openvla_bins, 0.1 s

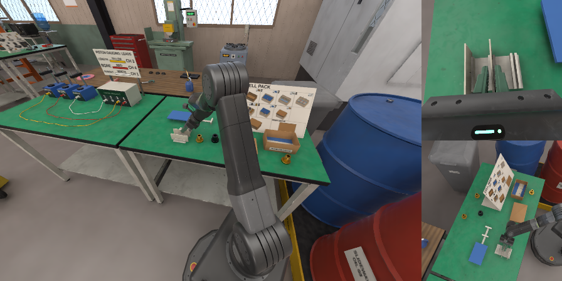R -170 -67 876, -65 45 61, 22 -66 72, 12. Base. Camera 602, 0 -73 -68

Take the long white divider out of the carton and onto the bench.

130 120 120 128 128 128 27 128 128 128
